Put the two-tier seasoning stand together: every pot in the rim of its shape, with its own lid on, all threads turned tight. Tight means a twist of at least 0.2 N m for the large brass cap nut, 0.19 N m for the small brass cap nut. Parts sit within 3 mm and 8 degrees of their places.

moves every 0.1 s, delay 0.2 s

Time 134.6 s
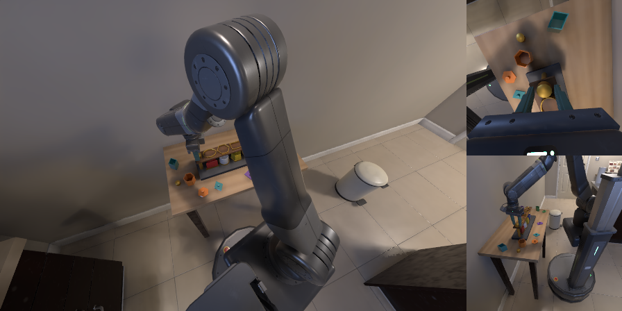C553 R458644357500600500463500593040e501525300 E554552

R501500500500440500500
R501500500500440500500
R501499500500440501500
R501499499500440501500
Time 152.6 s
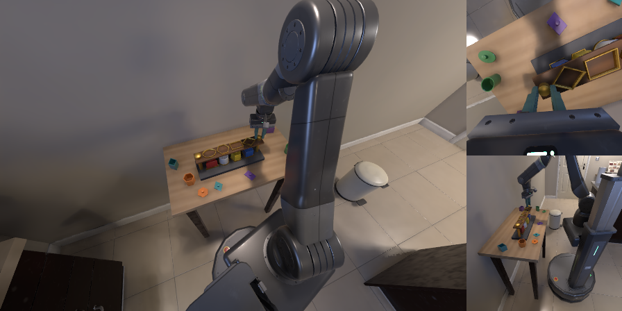C553 R531644386500600500400500495024e532523317 E554552

R500500499500546500500
R500500499500555500500
R500500499500555500500
R500500499500555500500
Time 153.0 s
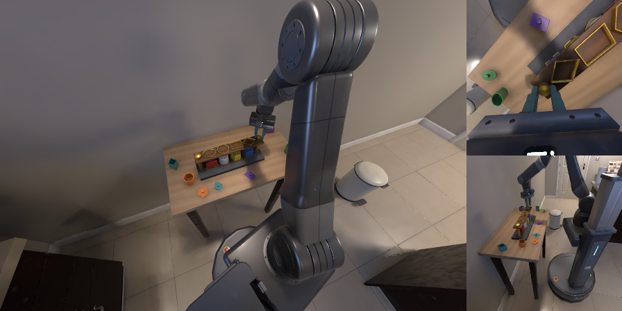C553 R531644386500600500412500547024e532523317 E554552

R500500499500555500500
R500500499500556500500
R500500499500556500500
R500500499500556500500
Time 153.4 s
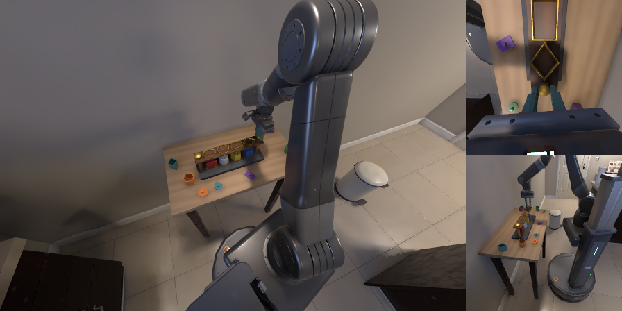C553 R531644386500600500474500597024e532523317 E554552

R500500499500555500500
R500500499500555500500
R500500499500556500500
R500500499500556500500
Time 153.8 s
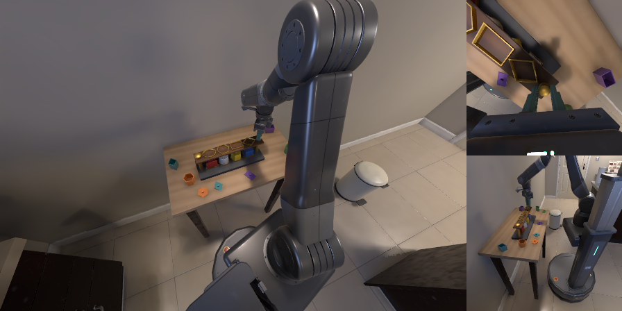C553 R531644386500600500553500585024e532523317 E554552

R500500499500555500500
R500500499500555500500
R500500499500556500500
R500500499500556500500
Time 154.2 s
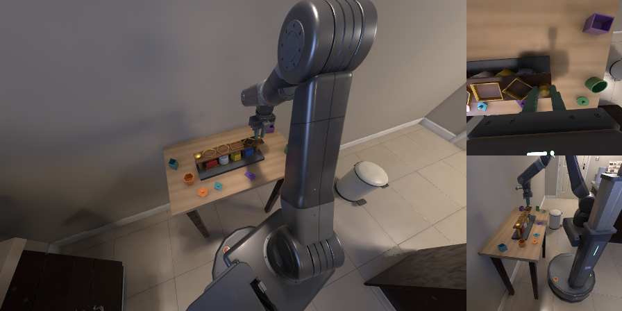C553 R531644386500600500598500519024e532523317 E554552

R500500499500556500500
R500501499500556500500
R500501499500555500500
R500501499500555500500
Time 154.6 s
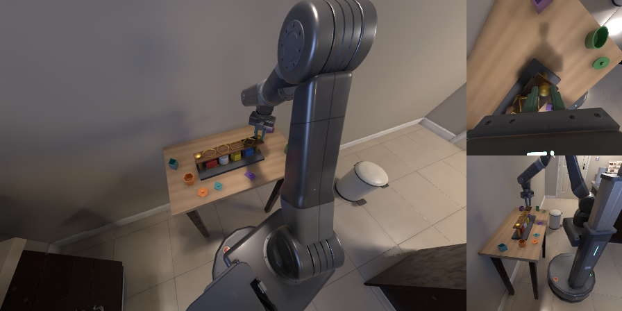C553 R531644386500600500580500441024e532523317 E554552

R500501499500556500500
R500501499500556500500
R500501499500555500500
R500501499500555500500
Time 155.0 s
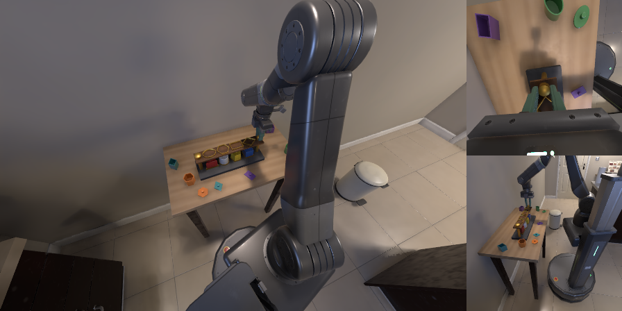C553 R531644386500600500511500401024e532523317 E554552

R500501499500556500500
R500501499500556500500
R500501499500552500500
R500501499500533500500
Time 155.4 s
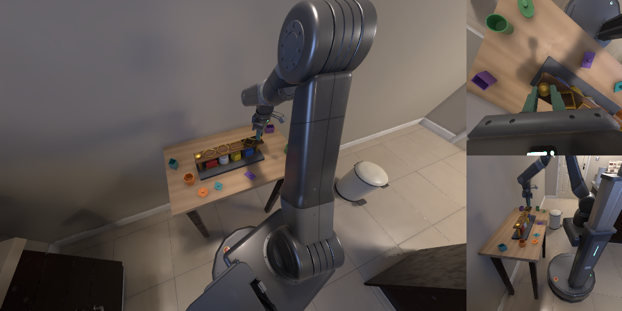C553 R531644386500600500435500424024e532523317 E554552

hold
hold
hold
R500501499500500500510
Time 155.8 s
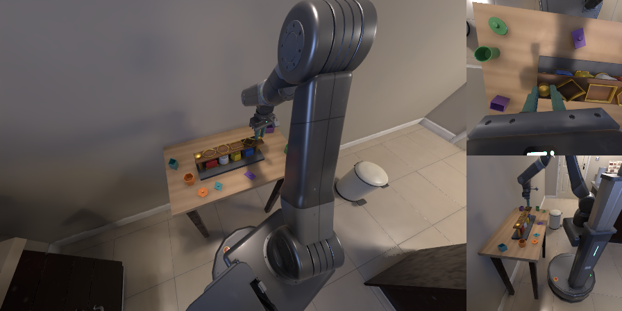C553 R531644386500600500416500446024e532523317 E554552

hold
hold
hold
hold
hold
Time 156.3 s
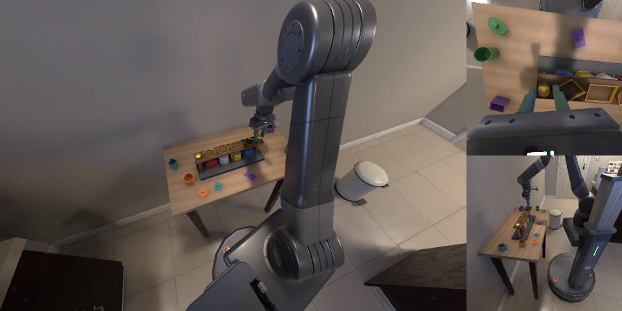C553 R531645385500600500416500446034e532523317 E554552

R500499499501486500500
R500499499501463500500
R500499499500447500500
R501499499500441500500
R501499499500440500500
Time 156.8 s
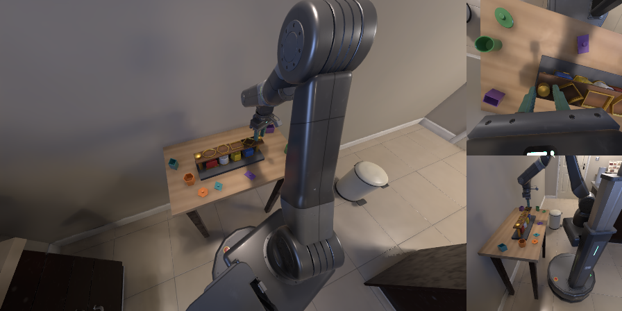C553 R531645385500600500439500420034e532523317 E554552

R501499499500440500500
R500499499500440500500
R500500499500440500500
R500500499500440500500
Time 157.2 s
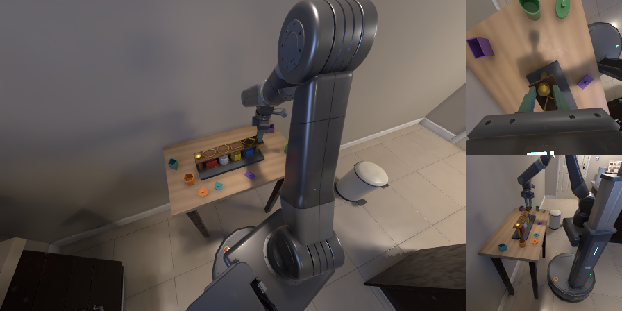C553 R531644385500600500523500403034e532523317 E554552

R501499499500440500500
R501499499500440500500
R501499500500441500500
R500500500500441500500
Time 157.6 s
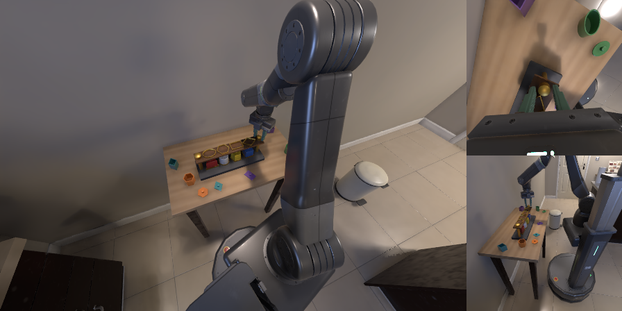C553 R531644385500600500590500457034e532523317 E554552

R500500499500440500500
R500499499500440500500
R500499499500440500500
R501499499500440500500
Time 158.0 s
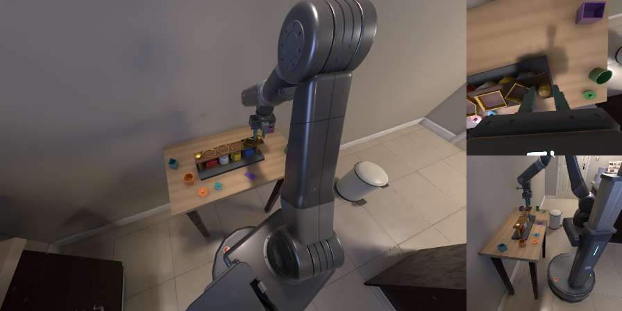C553 R531644385500600500591500542034e532523317 E554552

R501499499500440500500
R500499499500440500500
R500500499501440500500
R500500499501440500500
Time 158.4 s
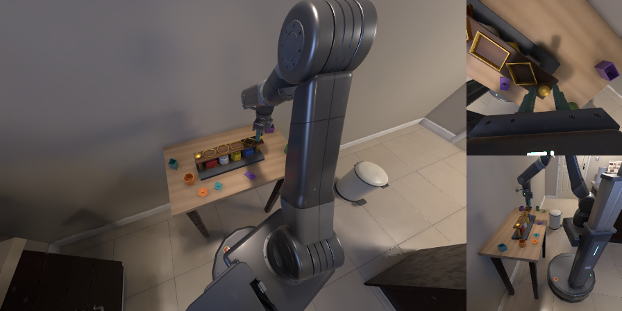C553 R531644385500600500525500597034e532523317 E554552

R501499499500441500500
R501499499500441500500
R501499499500440500500
R500499499500440500500
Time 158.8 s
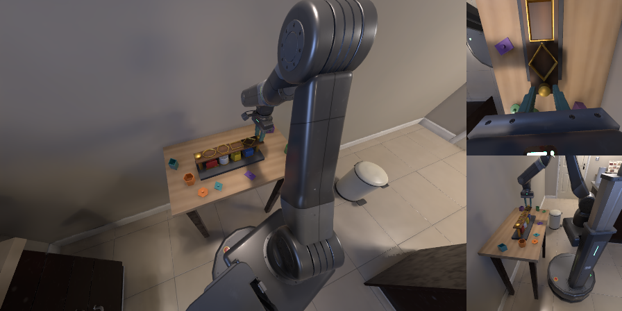C553 R531644385500600500441500581034e532523317 E554552

R500499500500440500500
R500500499500453500466
R500500499500477500500
hold
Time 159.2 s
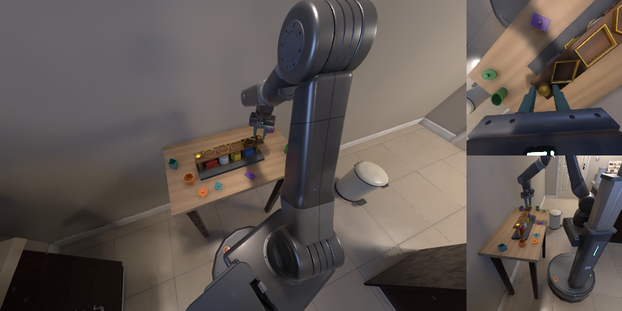C553 R531644386500600500400500507034e532523317 E554552

R501499499
R500499499
hold
R500499499500512501500
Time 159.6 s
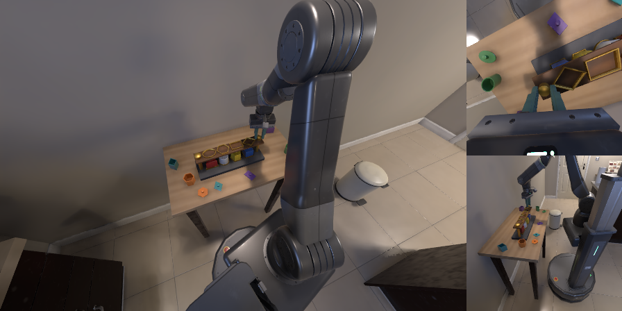C553 R531644385501600500400500496024e532523317 E554552

R500499499500534501500
R500499499500550500500
R500499499500555500500
R500499499500555500500
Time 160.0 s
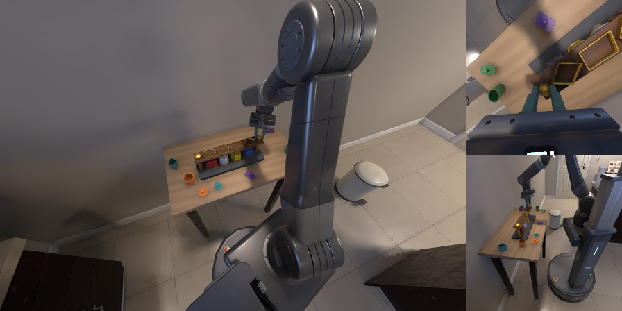C553 R531644385500600500407500537024e532523317 E554552

R500499499500555500500
R500499499500556500500
R500499499500556500500
R500499499500556500500
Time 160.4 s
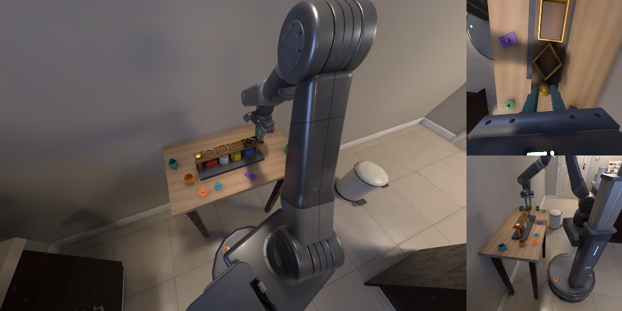C553 R531644385500600500464500593024e532523317 E554552

R500499499500555500500
R500499499500555500500
R500499499500556500500
R500499499500556500500
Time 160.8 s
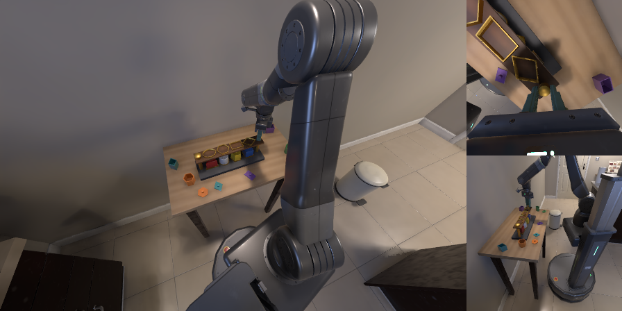C553 R531644386500600500544500590024e532523317 E554552

R500499499500555500500
R500499498500555500500
R500499498500556500500
R500499498500556500500
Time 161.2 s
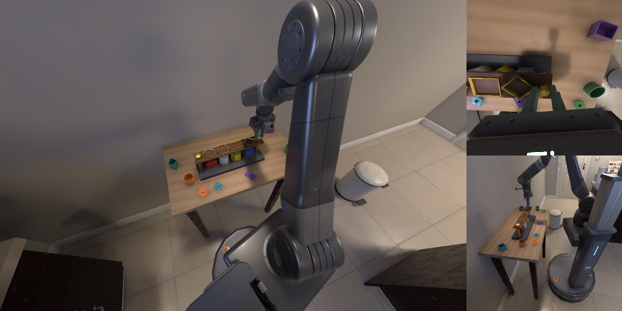C553 R531644386500600500596500529024e532523317 E554552

R500499498500556500500
R500499498500555500500
R500500498499555500500
R500500498499556500500
